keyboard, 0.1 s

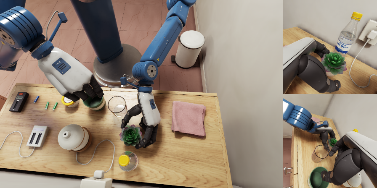R -214 491 269, 5 100 6, 74 0 -67, 38, tips 21 26 176, 22 107 178, 9 62 106, -14 57 94, -30 56 85. L -68 633 114, -55 67 -50, -67 0 74, 83, tips 22 -14 177, 33 -119 178, 8 -118 178, -14 -57 94, -31 -56 85. Camera 671, -4 90 44, 100 4 0

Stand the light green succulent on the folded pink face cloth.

L> x14 thumb 0 -3 0 index 0 4 0 middle 0 3 0
